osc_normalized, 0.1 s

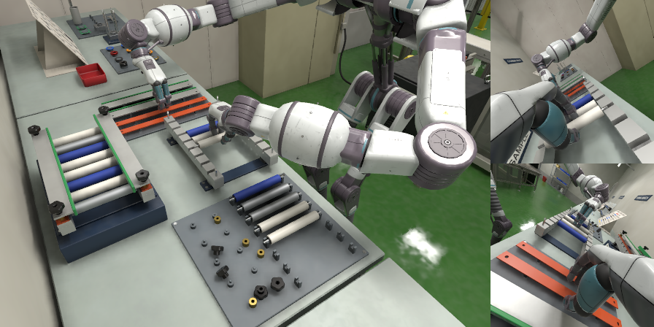R 706 -347 53, 1 4 -100, 0 100 4, 32, tips 22 32 153, 33 84 154, 9 85 154. L 629 -16 75, -1 -30 -95, 0 95 -30, 18, tips 21 -38 153, 33 -76 155, 9 -77 155. Base. Camera 1034 774 723, -40 -64 -66, -85 53 0

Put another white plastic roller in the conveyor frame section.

[0.000, 0.000, 0.000, 0.000, 0.000, 0.000, 0.45, 0.000, 0.000, 0.000, 0.000, 0.000, 0.000, 0.000, 0.000, 0.000, -0.001, 0.000, -0.017, -0.006, 0.004, 0.000, 0.95, -0.003, 0.021, 0.009, 0.003, -0.011, 0.001, 0.000, -0.011, 0.004, 0.000, 0.000, 0.000]
